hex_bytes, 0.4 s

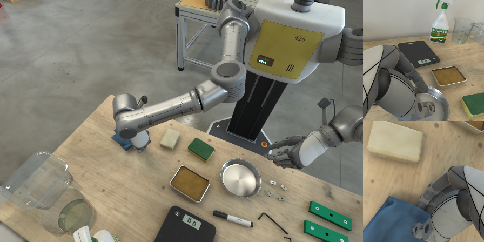R -179 721 444, -39 83 41, 57 56 -60, 20, tips 16 32 134, 25 69 135, 6 69 135, -11 69 131. L 287 569 305, -53 76 36, 56 0 83, 8, tips 16 -33 134, 17 -68 136, 7 -47 80, -11 -43 71. Camera 759, 1 80 60, 100 -1 0

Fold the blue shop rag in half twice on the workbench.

80377962A65E7FD7F8CCA800800800800800800800800800800800800803800802800800800EB0800800800800800800800800800800800800
